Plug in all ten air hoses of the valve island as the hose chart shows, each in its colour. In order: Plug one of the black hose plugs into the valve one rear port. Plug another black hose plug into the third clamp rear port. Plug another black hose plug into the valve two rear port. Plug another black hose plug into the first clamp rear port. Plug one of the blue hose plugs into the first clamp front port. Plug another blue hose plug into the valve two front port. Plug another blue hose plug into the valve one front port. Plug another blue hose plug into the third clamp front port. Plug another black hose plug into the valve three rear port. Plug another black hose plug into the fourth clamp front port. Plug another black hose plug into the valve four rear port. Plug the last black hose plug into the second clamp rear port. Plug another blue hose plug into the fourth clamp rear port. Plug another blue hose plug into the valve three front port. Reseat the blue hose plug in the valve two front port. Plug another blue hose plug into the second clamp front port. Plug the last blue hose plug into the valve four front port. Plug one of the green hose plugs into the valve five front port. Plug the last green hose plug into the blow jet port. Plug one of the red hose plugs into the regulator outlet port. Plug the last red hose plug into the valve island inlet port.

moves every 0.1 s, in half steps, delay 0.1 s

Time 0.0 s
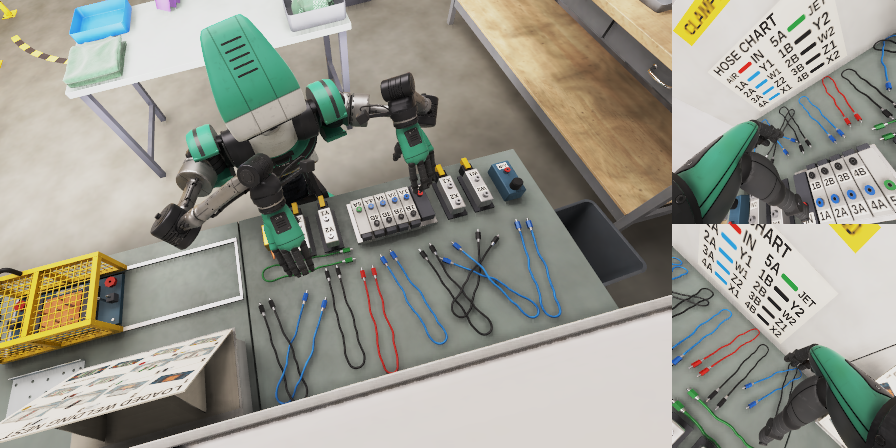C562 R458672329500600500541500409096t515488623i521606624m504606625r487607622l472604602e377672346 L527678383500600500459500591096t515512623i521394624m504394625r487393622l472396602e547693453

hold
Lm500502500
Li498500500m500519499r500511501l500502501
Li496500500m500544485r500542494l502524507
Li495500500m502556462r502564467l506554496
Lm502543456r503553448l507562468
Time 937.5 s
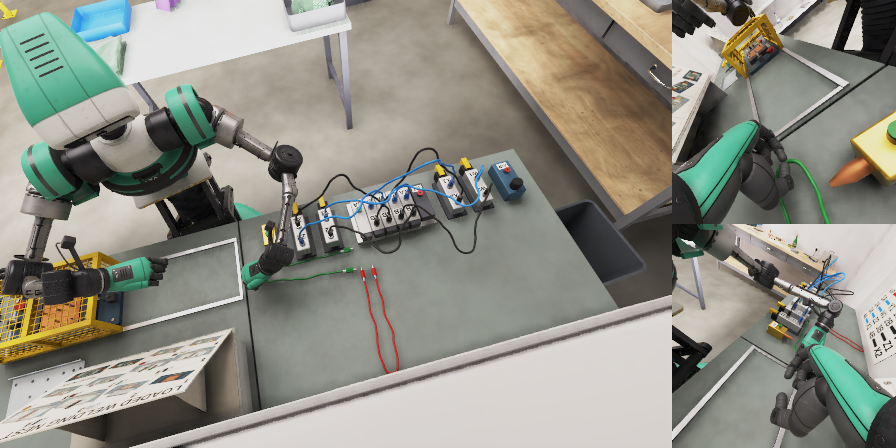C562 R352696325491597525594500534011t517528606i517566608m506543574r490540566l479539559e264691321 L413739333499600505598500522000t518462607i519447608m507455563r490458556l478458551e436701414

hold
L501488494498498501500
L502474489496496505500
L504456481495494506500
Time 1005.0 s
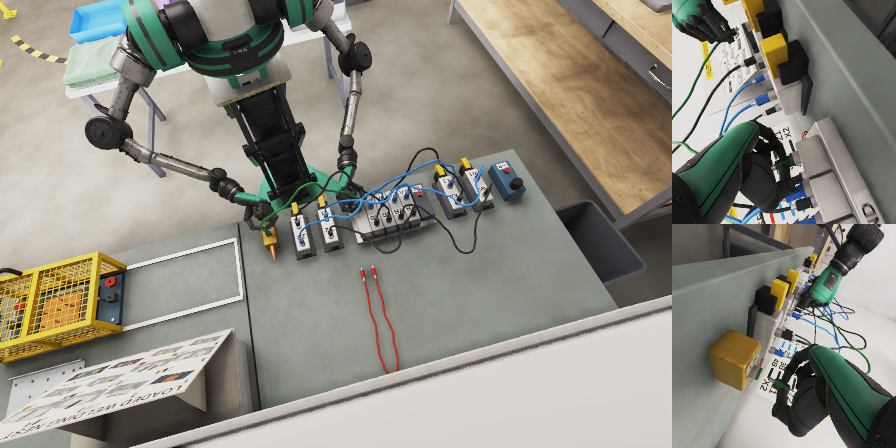C562 R419719365524531408597500525003t519534606i519557608m506546563r490543556l478542551e312663422 L495726384562534429573506568002t517465606i519442608m506455562r490457555l478458550e495686515

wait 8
Lt499485491i503516489
hold
hold
L498496501t499487493i502514491
L498498501t500494497i501506497
Lt500501500i499500500
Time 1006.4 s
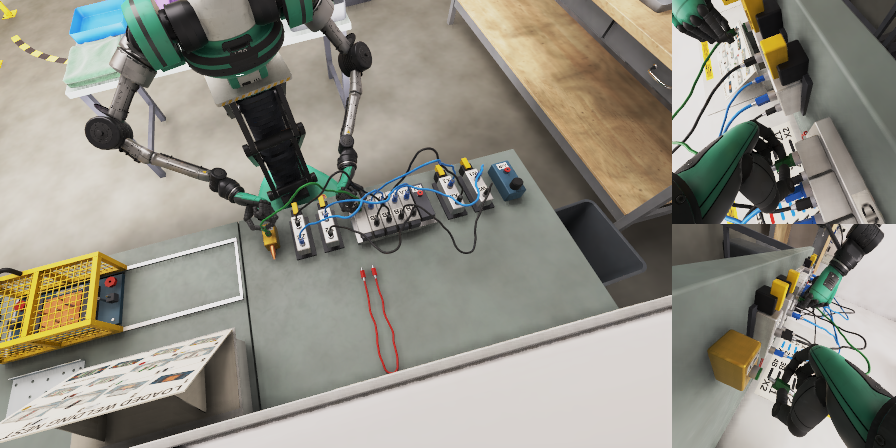C562 R419719365524531408597500525003t519534606i519557608m506546563r490543556l478542551e312663422 L495726384562533429573506568002t517465606i521442609m506455562r490457555l478458550e494687515

Li498499500
L492496510t501502501i499498500
L486492519t500503501i499497500
L480488524t500505501i499495499m500500501r500500501
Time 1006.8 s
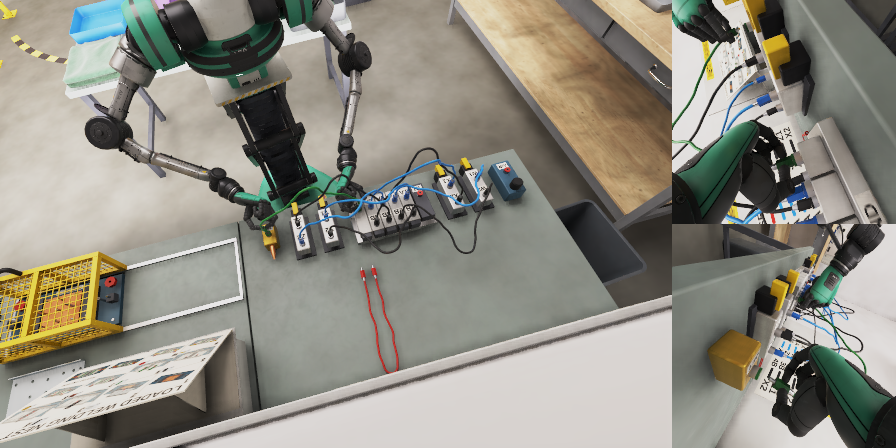C562 R419719365524531408597500525003t519534606i519557608m506546563r490543556l478542551e312663422 L494725385562533429573506568004t517467606i519440609m506455562r490457555l478458550e495686516

L480484524t500503500i499495499m500501505r500501502l501502503
L480480521m500502507r500502506l501502506
L485476517m500502508r500501504l500502504
L486474515m500500506r500501506l501501505
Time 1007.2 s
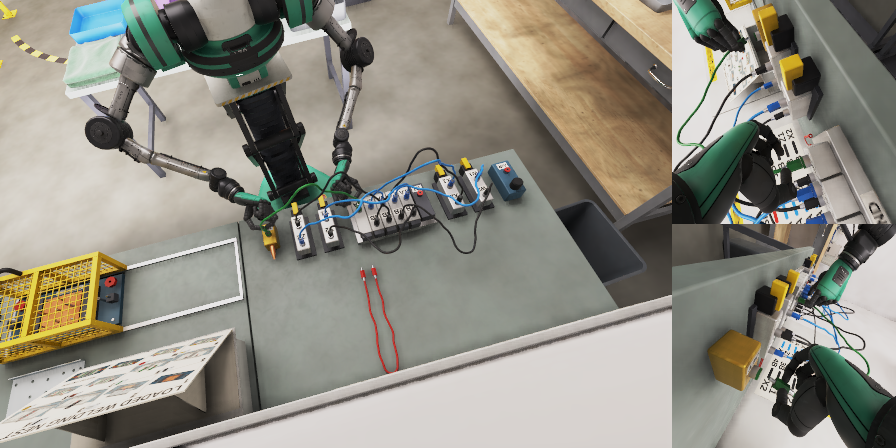C562 R419719365524531408597500525003t519534606i519557608m506546563r490543556l478542551e312663422 L490722390562534429573506568010t517471607i518435608m506457568r490459559l478460554e498684519

L487474514500502500500t501500500m500499505r500501505l501501504
L489478512499506498500r500501505l501501504
L490486514499512496500r500500502l500500502
L487490516498520494500r500500501l500500501
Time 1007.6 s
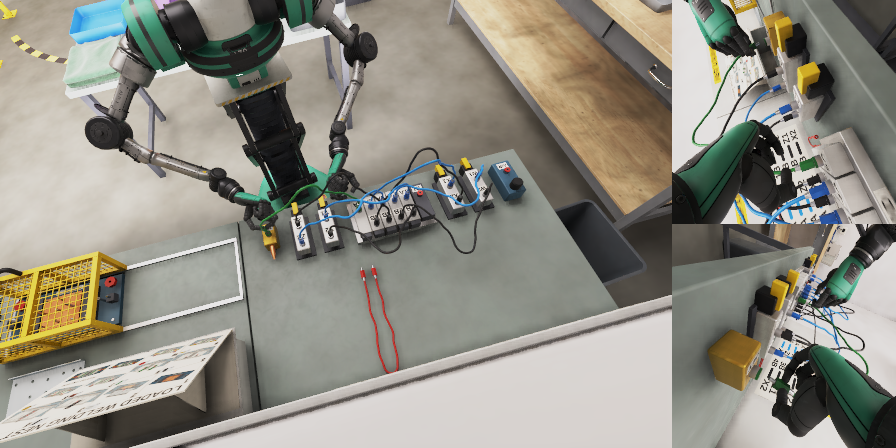C562 R419719365524531408597500525003t519534606i519557608m506546563r490543556l478542551e312663422 L487717392561533428575506566010t518471607i517435608m506456574r490460565l479461559e501681522

L486490519495526493500
L485488520494528492500
L484488523496528491500
L485486520497524492500
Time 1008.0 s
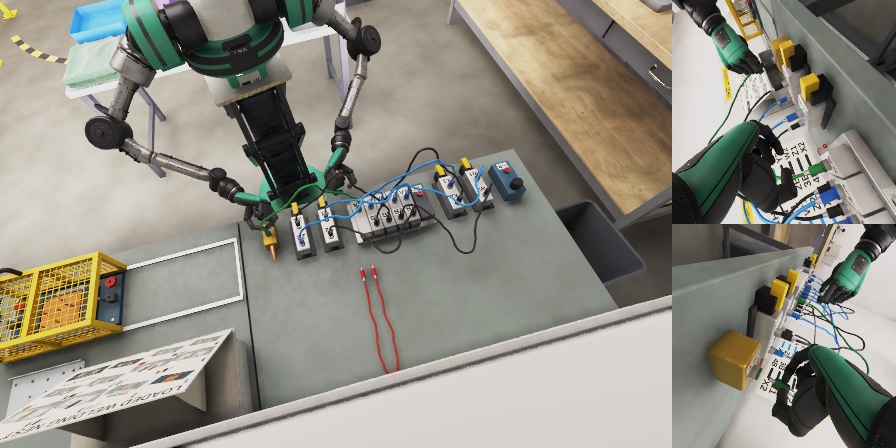C562 R419719365524531408597500525003t518534606i519557608m506546563r490543556l478542551e312663422 L484715396549528417586503552010t518471607i517435608m506456574r490460566l479461559e504678526

L487490516497520495500
L491492508498516497500
L495494506498512497500
hold
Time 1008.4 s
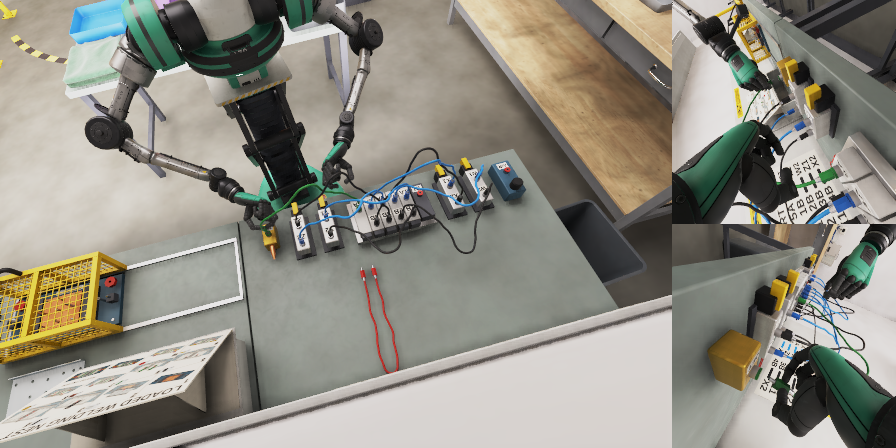C562 R419719365524531408597500525002t518534606i519557608m506546563r490543556l478542551e312663422 L481713398538525411592500540010t518471607i517435608m506456574r490460566l479461559e506676529

hold
hold
hold
hold
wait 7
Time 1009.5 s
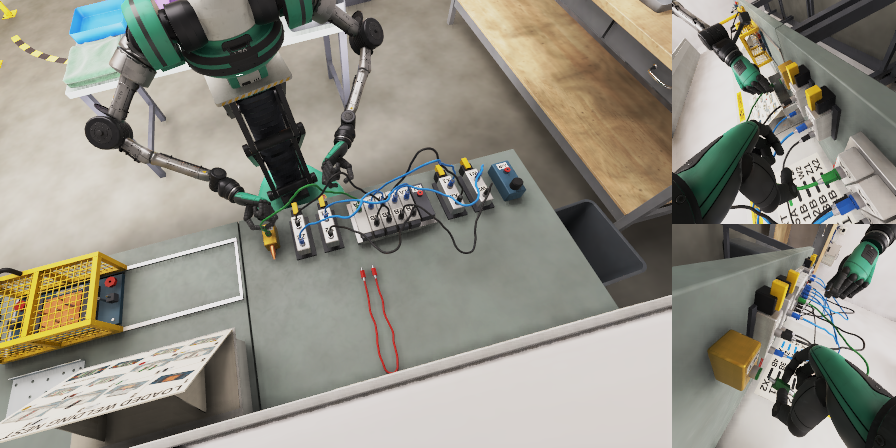C562 R419719365524531408597500525002t518534606i519557608m506546563r490543556l478542551e312663422 L481713399537524410592500538010t518471607i517435608m506456574r490460566l479461559e505676529

hold
hold
hold
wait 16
R500500500497500499500
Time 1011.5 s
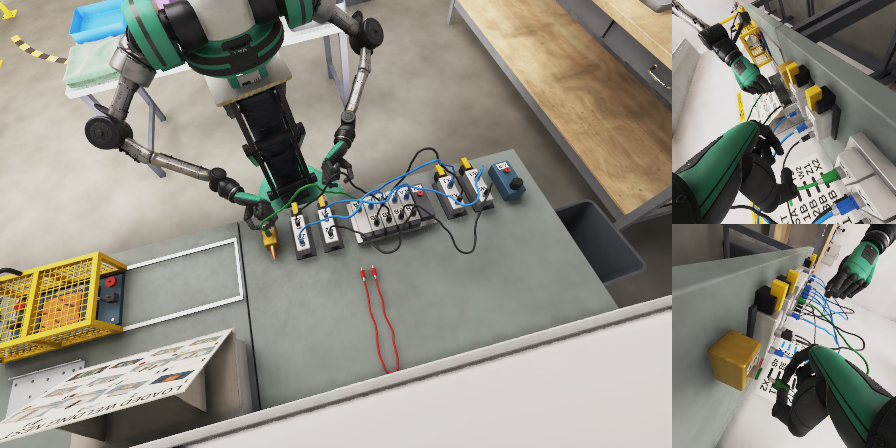C562 R419719365524531408597500525002t519534606i519557608m506546563r490543556l478542551e312663422 L481713399537524410592500538010t518471607i517435608m506456574r490460566l479461559e505676529

R500504500493500497500
R499506503489500495500
R499508503487500495500
R499506503485500493500
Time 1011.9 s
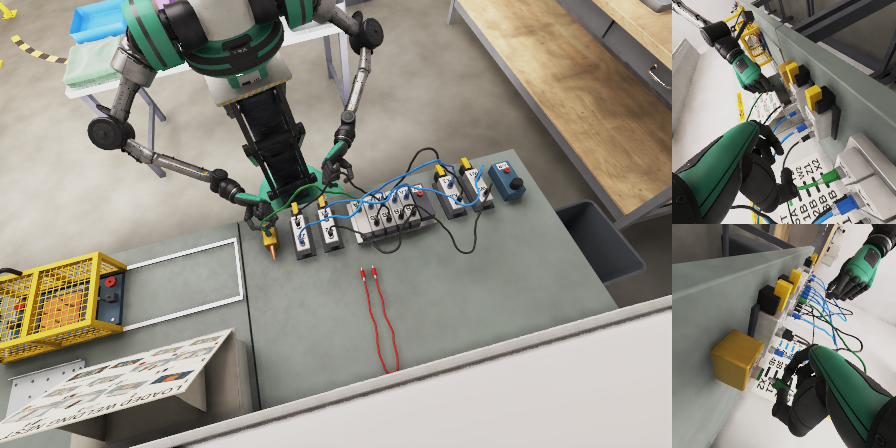C562 R419720365525525406597499525002t518534606i519557608m506546563r490543556l478542551e312665424 L481713399537524410592500538010t518471607i517435608m506456574r490460566l479461559e505676529

R499508503487500495500
R499506503487500495500
R501506502487502495500
R501506502488500494500
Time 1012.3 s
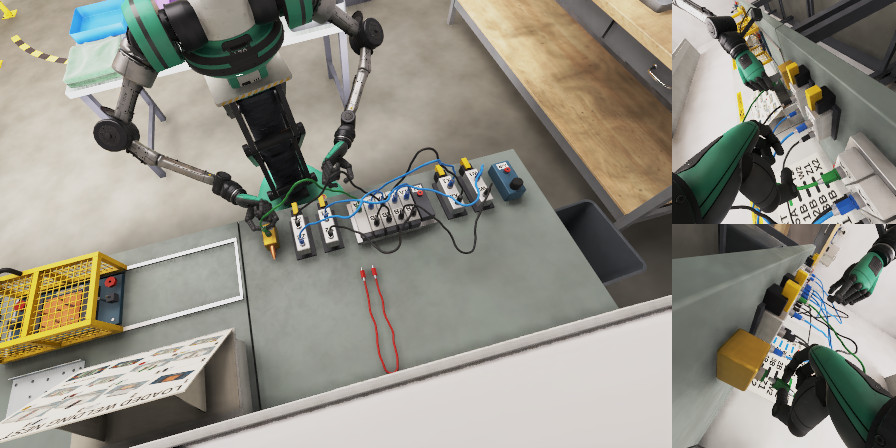C562 R419721365525515404597498525002t519534606i519557608m506546563r490543556l478542551e313669425 L481713399537524410592500538010t518471607i517435608m506456574r490460566l479461559e505676529

hold
hold
hold
hold
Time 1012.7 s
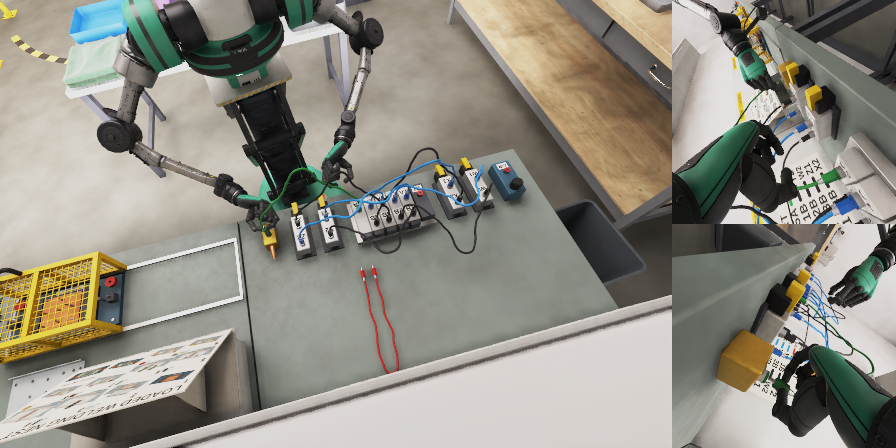C562 R419721365526512404597497526002t518534606i519557608m506546563r490543556l478542551e314669426 L481713399537524410592500538010t518471607i517435608m506456574r490460566l479461559e505676529

hold
hold
hold
hold
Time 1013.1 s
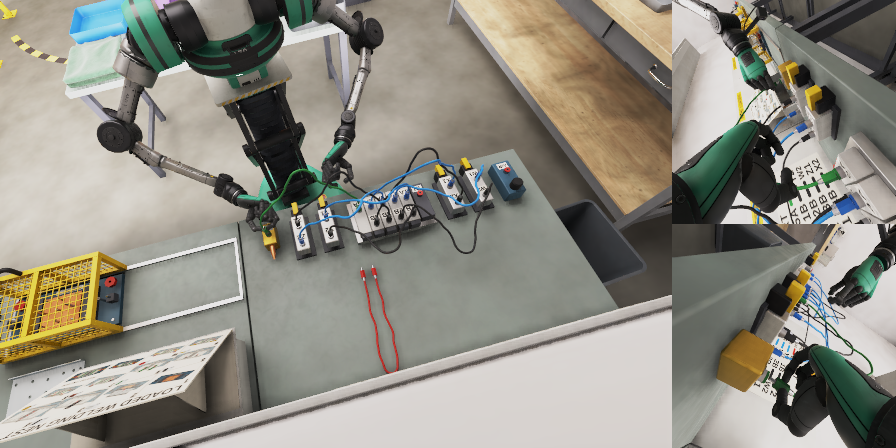C562 R419721365526512404597497526002t518534606i519557608m506546563r490543556l478542551e314669426 L481713399537524410592500538010t518471607i517435608m506456574r490460566l479461559e505676529

hold
hold
hold
hold
hold
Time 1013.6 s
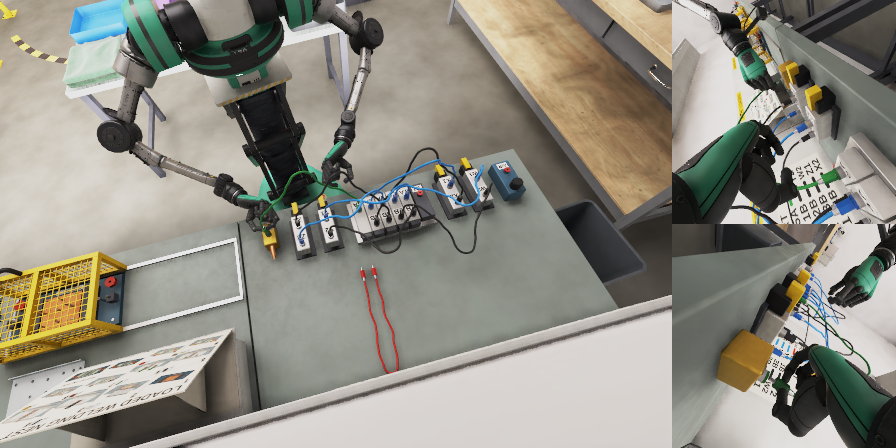C562 R419721365526512404597497526002t518534606i519557608m506546563r490543556l478542551e314669426 L481713399537524410592500538010t518471607i517435608m506456574r490460566l479461559e505676529

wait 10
R500500500
R500502500
R500504500
R500506500
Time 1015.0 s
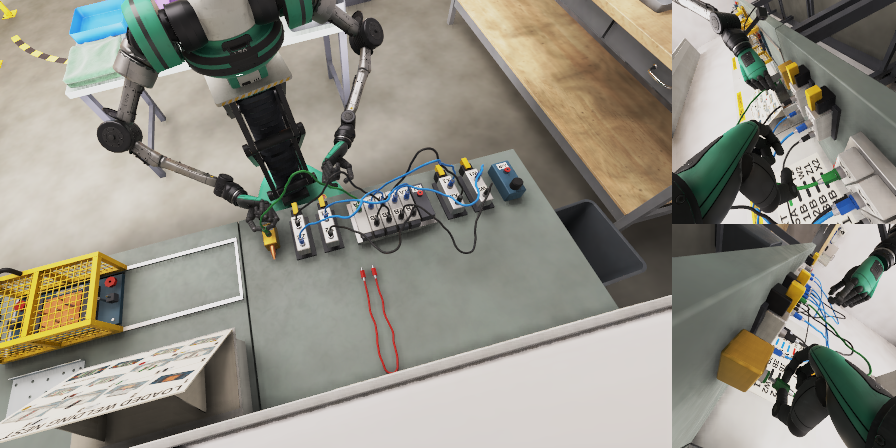C562 R419721365526512404597497526002t518534606i519557608m506546563r490543556l478542551e314670426 L481713399537524410592500538010t518471607i517435608m506456574r490460566l479461559e505676529

R500508500
R500508500
R498508501
R498510501i501490494
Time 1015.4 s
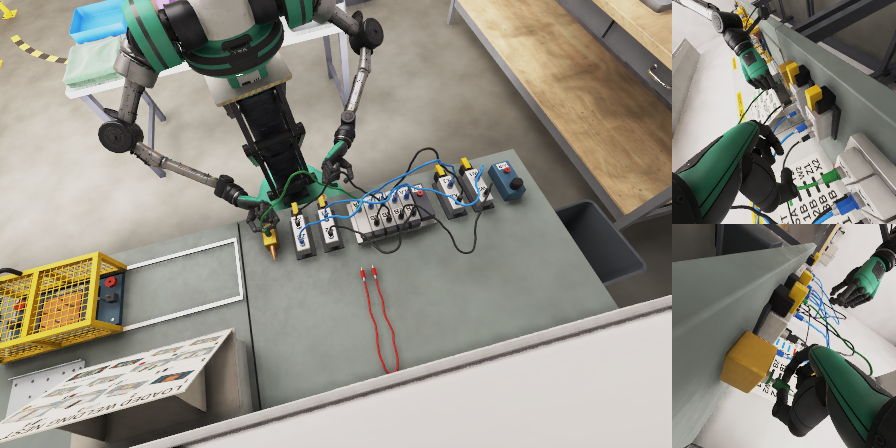C562 R419723365526511404597497526002t518534606i519557609m506546563r490543556l478542551e315670426 L481713399537524410592500538010t518471607i517435608m506456574r490460566l479461559e505676529

Rt500510496i501489493
Rt501511495i502487492
Rt502513493i503486490
Rt502515492i503485489
